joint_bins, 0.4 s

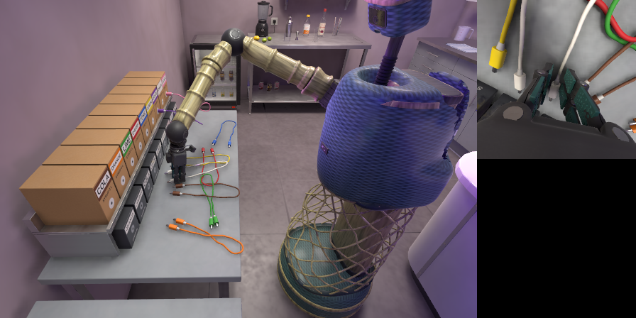R joints 117 26 43 97 -70 -51 41, 806 -111 872, 11 3 -99, -26 96 0, 24. Torso joints 614. Base. Camera 675 780 1637, -12 -78 -61, -99 15 1

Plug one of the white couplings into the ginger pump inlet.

127 128 128 128 127 128 128 0 129 128 128 128
